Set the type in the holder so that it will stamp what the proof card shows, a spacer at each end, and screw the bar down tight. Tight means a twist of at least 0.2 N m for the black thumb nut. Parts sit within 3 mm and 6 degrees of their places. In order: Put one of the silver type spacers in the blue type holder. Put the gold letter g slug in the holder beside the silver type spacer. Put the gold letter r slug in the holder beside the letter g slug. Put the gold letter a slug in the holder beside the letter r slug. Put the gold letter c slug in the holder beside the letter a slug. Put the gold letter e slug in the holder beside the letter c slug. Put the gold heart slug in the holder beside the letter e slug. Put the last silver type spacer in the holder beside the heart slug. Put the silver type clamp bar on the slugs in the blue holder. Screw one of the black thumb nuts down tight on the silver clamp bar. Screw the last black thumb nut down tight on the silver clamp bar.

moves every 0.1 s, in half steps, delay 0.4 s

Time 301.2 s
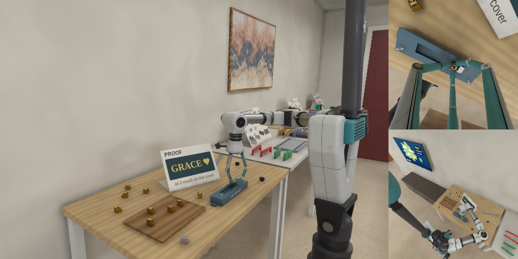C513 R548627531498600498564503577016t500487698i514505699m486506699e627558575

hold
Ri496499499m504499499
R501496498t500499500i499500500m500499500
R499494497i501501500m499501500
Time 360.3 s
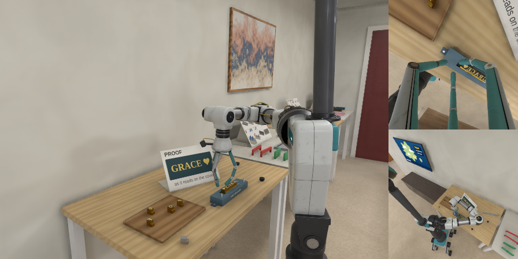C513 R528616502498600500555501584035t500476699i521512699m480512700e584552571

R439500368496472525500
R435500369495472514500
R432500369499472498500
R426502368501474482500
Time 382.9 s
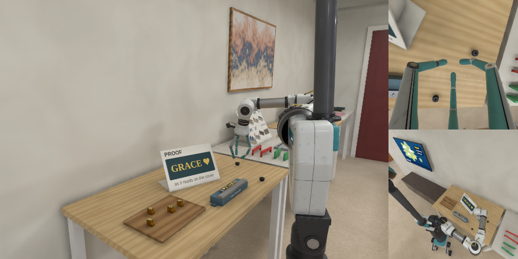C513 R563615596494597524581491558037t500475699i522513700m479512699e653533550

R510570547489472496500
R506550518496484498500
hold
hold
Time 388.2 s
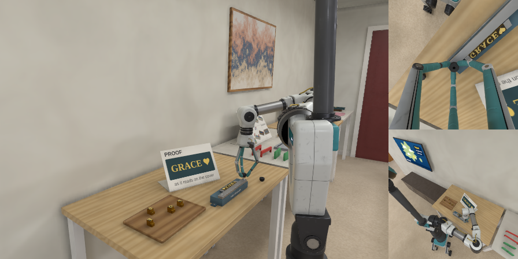C513 R562622541500600500408500539020t500486699i515509699m486509700e649530553

R502510499501464502500
R502508499
R500506497
R500506497502498499500
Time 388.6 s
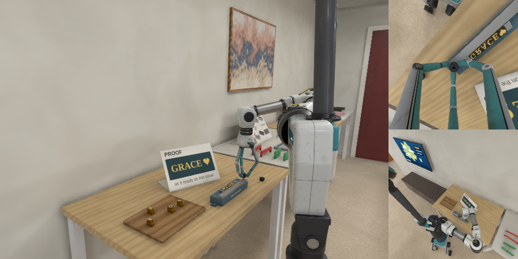C513 R562622541500600500406500534020t500486699i515509699m486509700e648531553

Ri486495495m516491493
R500500497
hold
hold
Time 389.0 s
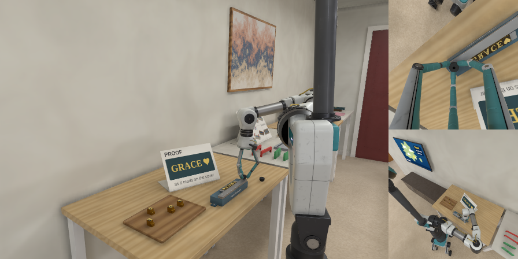C513 R563624541499600500402499522020t500486699i515509699m486508700e649531553

R502500499500546500500
R500500497500592500500e502500499
R499500498500628500500
R499500498500638500500
R500500500500642500500e506500498
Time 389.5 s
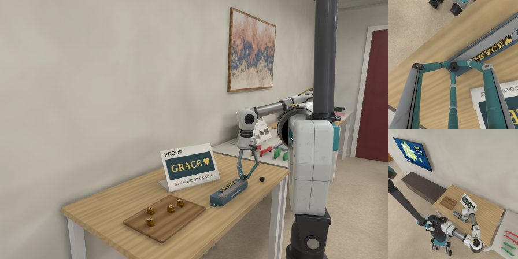C513 R563624541500600501402500522020t500486699i515509699m485508699e648531553

R500500500501644502500
R500500500501644502500
R500500500501644502500e505500496
R501500502500644500500
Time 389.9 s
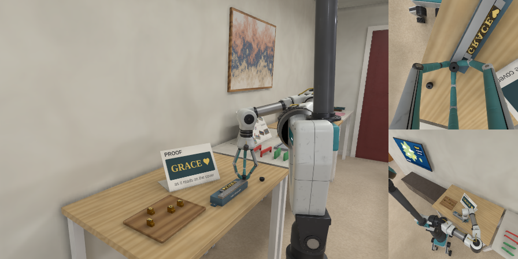C513 R563624541500600500431500573020t500486699i515509699m486509699e648531553

R503500500500644500500
R503500500500644500500t500510497i485497495e505500496
R503500500500644500500
R503500500500644500500
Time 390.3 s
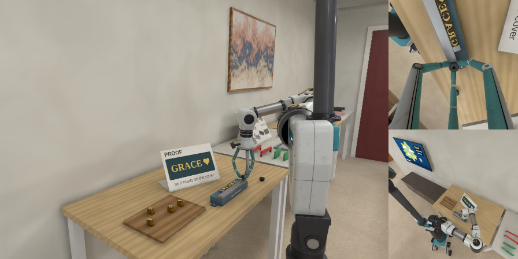C513 R562624540500600500506500600020t500485699i515508699m486509699e648531553

R504498499500646500500e505500496
R504498499502646499500
R504500499502644499500
R504500499500644500500e500500497
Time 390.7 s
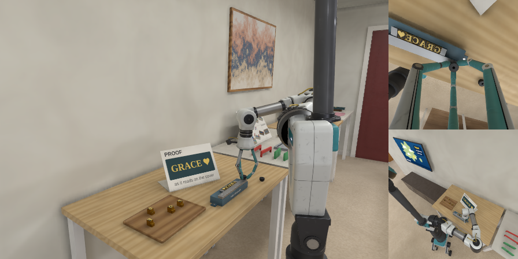C513 R562624540500600500577500564020t500485699i515508699m486508699e648531553

R503500498500644500500
R505498496500644500500
R505498496500644500500i486498497e500500497
R505500496500644500500
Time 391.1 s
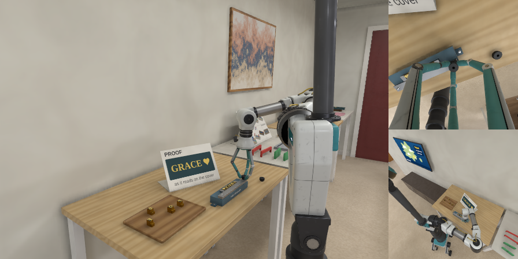C513 R562624541500600500599500486020t500485699i515508699m486508699e648531553

R504500495500644500500e502504499
R502500496500644500500
R501500494500644500500
R501498494498644501500e505498496
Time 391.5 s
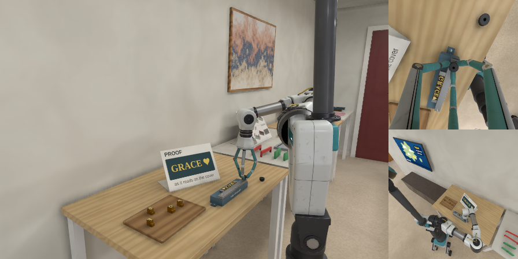C513 R562625541500600500557501418020t500485699i514509699m486508699e648530553

R501500494498644501500i486496496
R499500496498644501500e503502498
R499500496500636500500
R499500496500598500500
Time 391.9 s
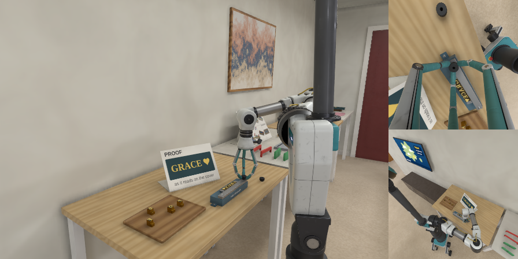C513 R562625541500600501479501402020t500485699i514509699m486508699e648531553

R499498496500554500500
hold
hold
hold
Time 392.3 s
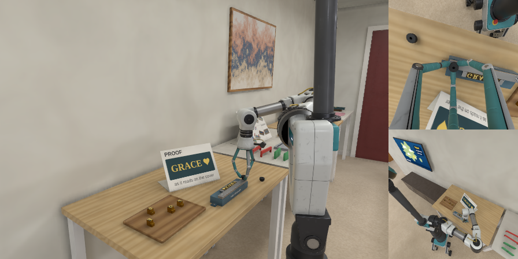C513 R562625541500600500414500448020t500485699i515509699m486508699e648531553

hold
Rt500505499i493498498m508496498
Rt500501500i500500501m500500501
Rt500499500i501501500m499500500
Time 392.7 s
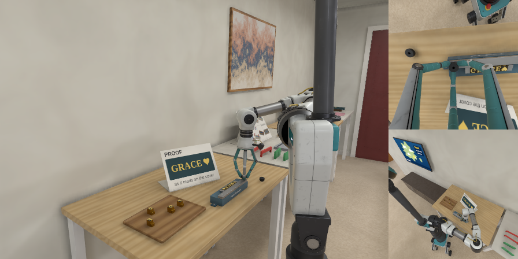C513 R563625541500600500405500470020t500485699i514509699m485508699e647530553

Rt500499500i501501500m499501500
R499500498t500498499i502501499m499501499
Rt500498500i502502500m498502500
Rt500497500i502502500m498502500
R500498497m499501500
Rt500497500i501500500m499500500
Ri501500500m499500500
R500498497500474500500
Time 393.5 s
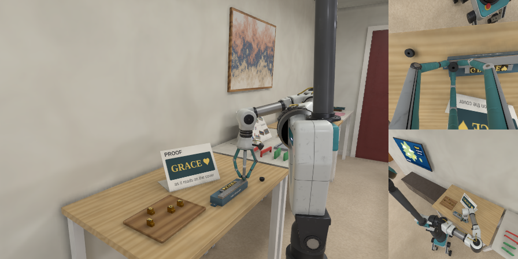C513 R562625541500600500405500470026t500481699i517510699m483510699e647530553

R500498497500428500500i501500500m499501500e503504498
R500498497500384500500
R500498497500360500500
R500498497500352500500e503502498
R500496497500350500500
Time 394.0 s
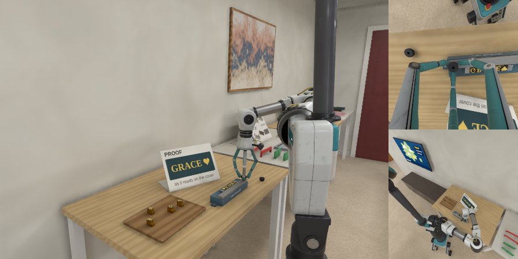C513 R562625541500600500406500467031t500478699i519511699m481511699e647530553

R500496497500348500500
R502498499500348500500e505502496
R500498497502348499500
R500498497500348500500
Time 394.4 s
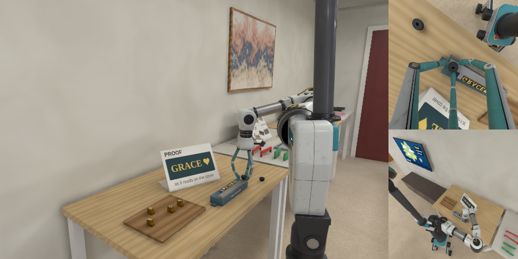C513 R562625541500600500451500413032t500478699i519511699m480511699e647530553

R500496497500348500500e506500498
R500498497500348500500
R502498499501348502500e506502495
R500498497500348500500
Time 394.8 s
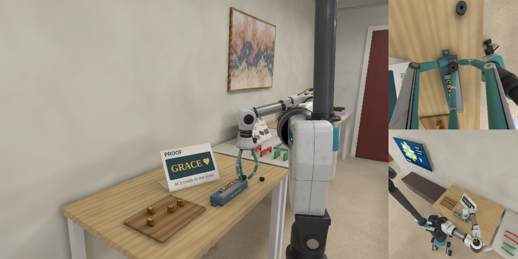C513 R562625541500600500535500406032t500478699i519511699m480511699e647531553

R500496497500348500500e505502496
R500496497500350500500
R500498497500350500500
R500498497500348500500e503500498
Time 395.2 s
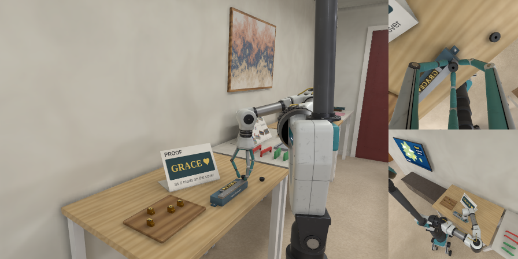C513 R562625541500600500595500468032t500478699i519511699m480511699e647531553

R500498497500348500500
R500498497500348500500e508504497
R500498497500348500500
R500496497500348500500
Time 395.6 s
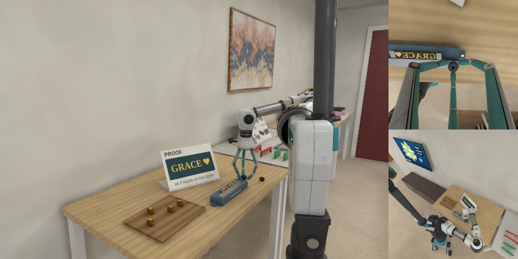C513 R562625541500600500585500552032t500478699i519511699m480511699e647531553

R500496497500348500500e508500497
R500498497500348500500
R502498499500348500500t500505500i496497500m504498500
R500498497500348500500e503502498
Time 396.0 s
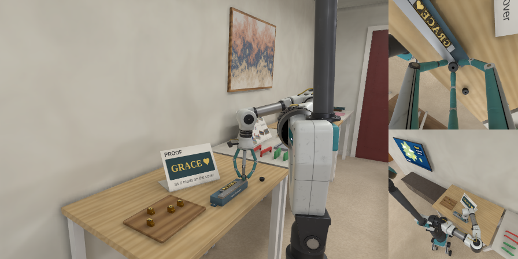C513 R562625541500600500514500599032t500478699i519511699m480511699e648531553

R500496497502376499500t500505500i496498500m504498500
R500498497502422499500t500504500i496498500m504498500
R502498499500490500500t500503499i497498499m502498499
R500498497500560500500t500507497i492495497m507496497
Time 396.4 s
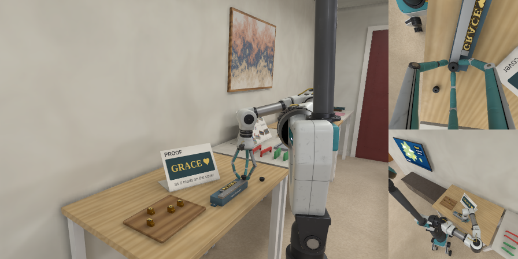C513 R562625541500600500433500574030t500479699i519511699m481511699e648531553

R500498497500612500500t500510496i489493495m511494495e506500498
R500498497500638500500t500509497i488494495m510494496
R500498497501648502500t500506498i490496497m507494498
R500496497501650502500t500507498i489496496m508493497e505500496
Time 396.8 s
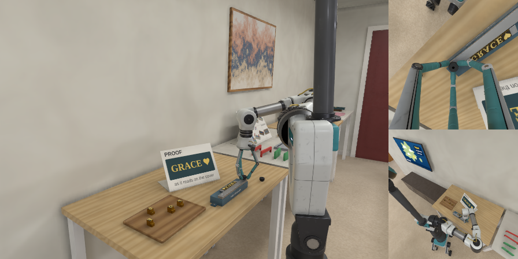C513 R562625541500600500405500531022t500483700i515509700m485509700e648531553

R502496499501652502500t500509498i487496496m509492497
R502498499500650500500t500510497i486495495m511492496
R502498499500650500500e503500498
R500498497500650500500i485495495m510492496
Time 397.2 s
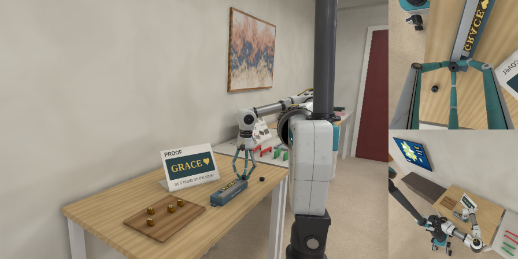C513 R562625541500600500447500585020t500484699i515507699m486509699e648531553

R502496499500650500500
R502496499501650502500e505500496
R502496499501652502500
R502498496501652502500
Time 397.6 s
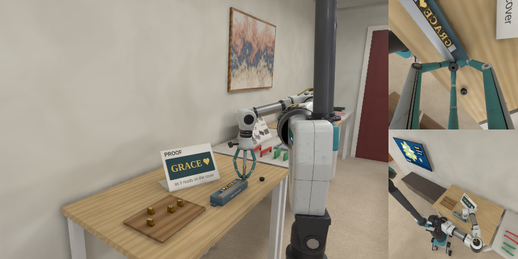C513 R562625541500600500531500595020t500484699i515507699m486509699e647531553

R502498496500652500500e506500498
R502498496500650500500
R500496497500650500500
R500496497500650500500i486496496e502500499
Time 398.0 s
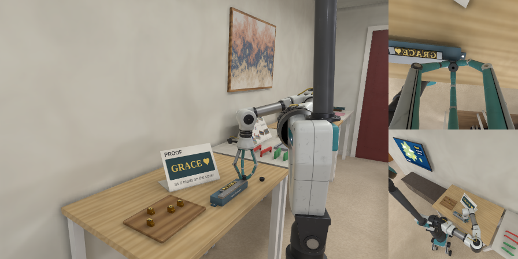C513 R562625541500600500592500538020t500484699i514507699m486508699e648531553

R500496497500650500500
R502498496500650500500e503502498
R502498496500650500500
R502498496500650500500e508502497
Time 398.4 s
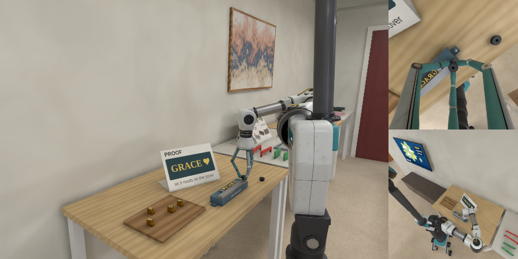C513 R562625541500600500589500453020t500484699i514507699m486508699e647531553

R500496497501650502500
R500496497501650502500
R500496497500650500500e503498498
R500498497500652500500
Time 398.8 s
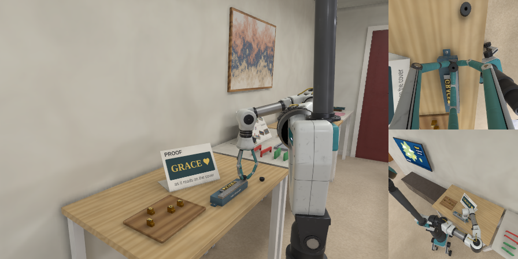C513 R562625541500600500522500402020t500484699i514508699m486508699e647531553

R500498497500628500500t500505499i493498498m506496498
R500496497500588500500t500499500i499500500m500499500
R500496497500546500500i501500500m499500500
Rt500498500i501501500m499500500
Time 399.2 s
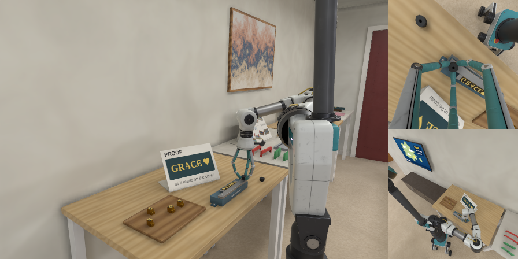C513 R562625541500600501440500420020t500484699i514508699m485508699e648530553

Rt500498500i501502500m498501500
Rt500497500i502502500m498501500
hold
Ri502501500
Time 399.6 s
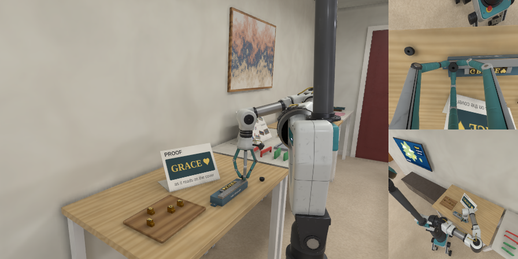C513 R562625541500600500405500467023t500483699i515508700m484509699e647530553

R500498497500492500500t500499500i502501500m499500500e506506498
R500498497500452500500t500499500e506506498
R500498497500404500500
R500498497500370500500t500499500m499501500
R500498497500354500500e503500498
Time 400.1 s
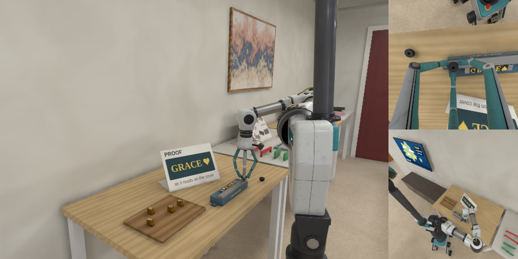C513 R562625541500600500405500470029t500479699i518510700m482511699e647530553

R500498497500350500500
R500498497500348500500e503504498
R500498497500348500500
R500498497500348500500
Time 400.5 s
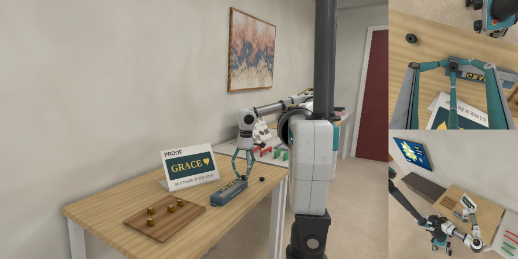C513 R562625541500600500426500433031t500478699i519511700m481511699e647530553

R500498497500350500500e506502498
R500498497501350502500
R500498497501348502500
R500496497500348500500e503500498
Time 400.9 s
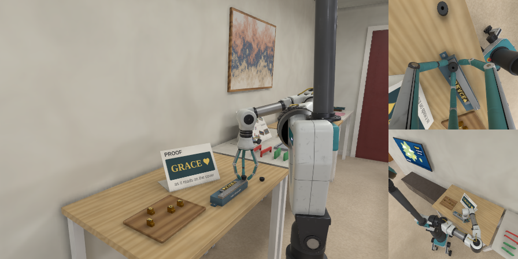C513 R562625541500600500504500400032t500478699i519511700m481511699e647531553

R500496497502348499500
R500498497502348499500e504504499
R502498499500348500500
R500498497500348500500
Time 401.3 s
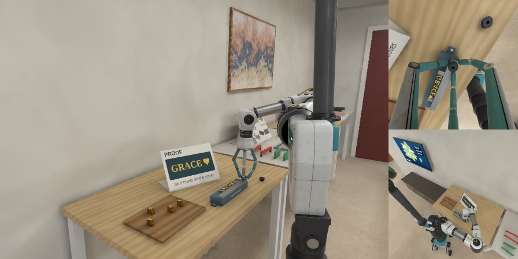C513 R562625541500600500579500439032t500478699i519511700m481511699e648531553

R500498497500350500500e505500496
R500498497500348500500
R500498497500348500500
R500496497500348500500e505502496
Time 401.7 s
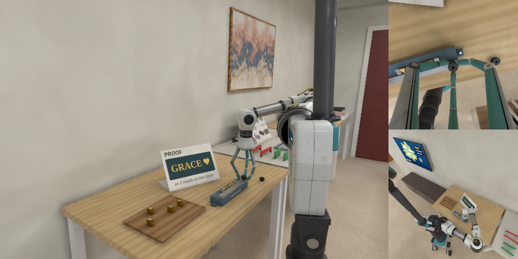C513 R562625541500600500598500522032t500478699i519511700m481511699e647531553

R500496497500348500500
R500498497500348500500
R500498497500348500500e503502498
R500498497502350499500t500502500i497499500m502499500
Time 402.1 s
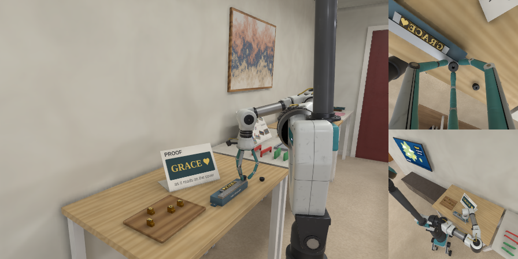C513 R562625541500600500545500589032t500478699i519511700m481511699e648531553

R500498497502350499500t500504500i495498500m504497500
R500498497500356500500i495498500e503502498
R500498497500396500500t500504500i496497500m504498500
R502498499500452500500t500504500i500499499m504498500
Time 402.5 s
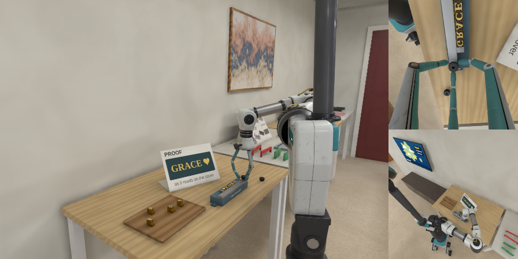C513 R562625541500600500460500592032t500478699i519511700m481511699e648531553

R502496499500528500500t500501500i498498499m502499499
R500498497500590500500t500504498i492495497m507497497
R500498497500628500500t500506497i488493496m509494496e499500498
R500498497500644500500t500506498i487496496
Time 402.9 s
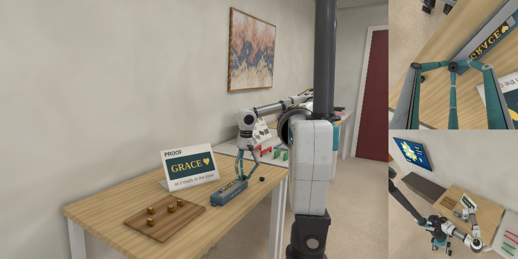C513 R562625541500600500406500535023t500482699i515509700m484509700e648531553

R500496497500648500500m508493497
R502496499500650500500t500507498i486496495m510492496e508500497
R502496499500650500500t500508498i484495495m511491496
R502498499500652500500t500509498m512491496
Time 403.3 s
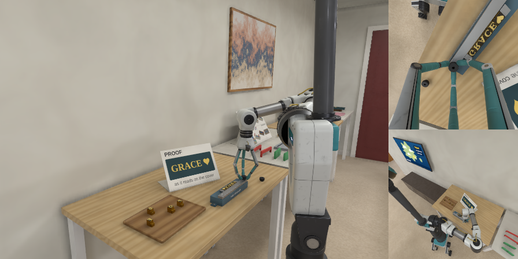C513 R562625541500600500423500564021t500483698i515507699m486509699e648531553

R502496496500652500500t500509497e505500496
R502498496501650502500i484496495m512492495
R502498496501650502500
R502496496500650500500e503500498
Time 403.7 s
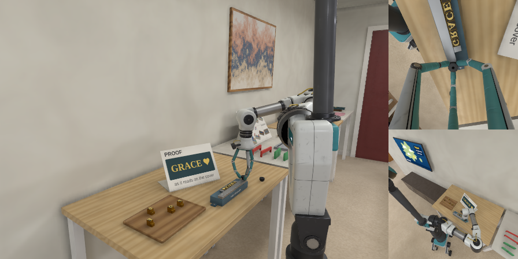C513 R562625541500600500498500600020t500483698i515507699m486508699e647531553

R502496496500650500500
R502496496500650500500e506504498
R502498496500650500500
R502498496500650500500
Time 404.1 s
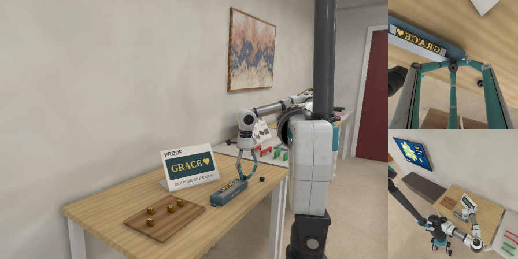C513 R562625541500600500576500566020t500484698i514507699m486508699e648531553

R500496497500652500500i484497495e503500498
R500496497500652500500
R500496497500650500500
R500496497501650502500e505500496
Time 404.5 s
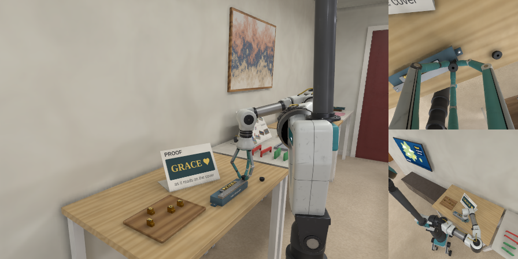C513 R562625541500600500599500485020t500484698i514507699m486508699e648531553

R499496496501650502500
R499496496500650500500
R500498497500650500500e502500499
R500498497500650500500
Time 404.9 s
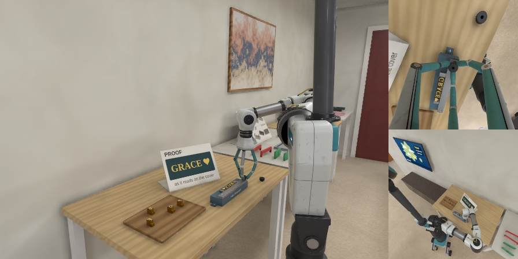C513 R562625541500600500552500414020t500484698i513508699m485508699e647531553

R500496497500652500500
R499496498500644500500t500506498i488497496m510493496e502502499
R499496498500608500500t500502500i496499499m504498499
R499496498500566500500t500499500i501500500m499500500
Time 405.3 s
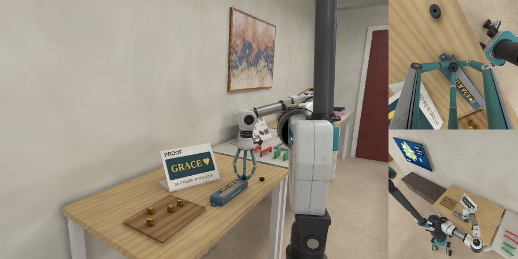C513 R562625541500600500468500405020t500484698i513508699m485508699e647530553

R500496497501530502500t500499500i501501500m499501500
R500498497t500498500i501502500m498500500
R500498497500504500500t500498500i501502500m498501500
Rm498501500
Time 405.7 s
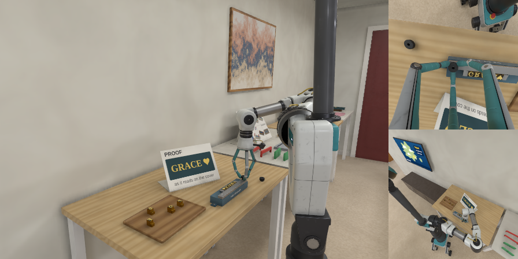C513 R562625541500600500410500457021t500483698i514509699m485508699e647531553

Ri502501500
Rt500499500i502501500m499501500
R500498497500474500500t500498501i502501500m499501500
R500498497500426500500
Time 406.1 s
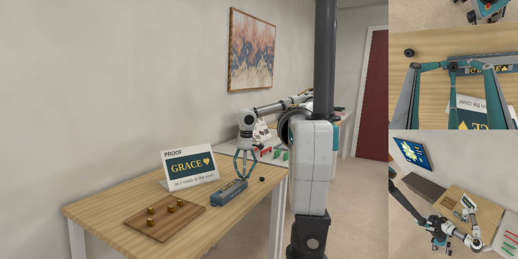C513 R562625541500600500405500470026t500481699i516510700m483509699e648531553

R500498497500384500500e503500498
R502498499500360500500t500499500
R502498499500352500500e503504498
R502498499500348500500
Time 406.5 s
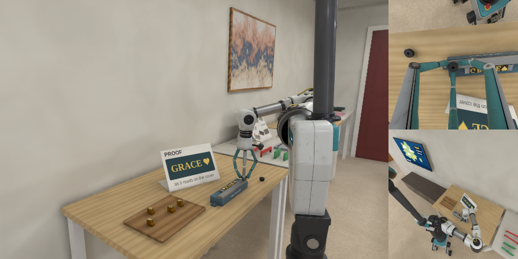C513 R562625541500600500405500468030t500479699i518511700m481510699e647531553

R500498497501348502500
R500496497501348502500e506500495
R500496497503348500500
R500498497502348499500
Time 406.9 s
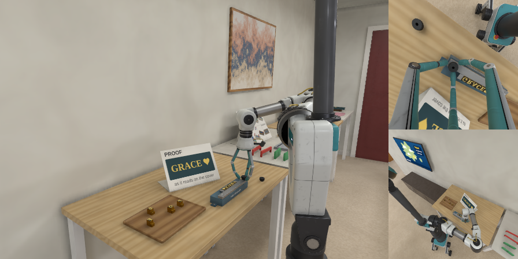C513 R562625541500600500451500413032t500478699i519512700m481511699e647531553

R500498497502348499500e502502499
R500498497500348500500
R500498497500348500500
R500496497500348500500e505502496
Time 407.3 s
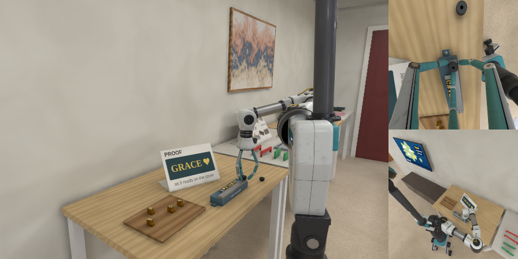C513 R562625541500600500536500407032t500478699i519512700m481511699e648531553

R500498497500350500500
R500498497500350500500
R500498497500348500500e503500498
R500496497500348500500
